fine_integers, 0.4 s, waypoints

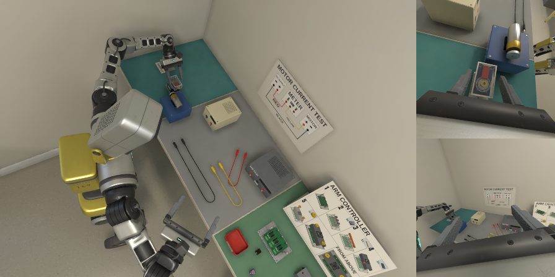R 262 -307 1364, 74 67 -7, 68 -73 11, 110. L 431 474 966, 16 -65 -75, -97 -24 1, 60. Base. Camera 71 -427 2164, 32 37 -87, 93 -29 22
26249,-30712,136352,-18507,-8367,-17997,11000,43066,47369,96585,20373,-15837,7720,6018,0,0,0

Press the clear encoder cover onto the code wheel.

26226,-30719,136354,-18508,-8369,-17998,11000,39669,50345,101048,20356,-15860,7753,6018,5,-7,-3
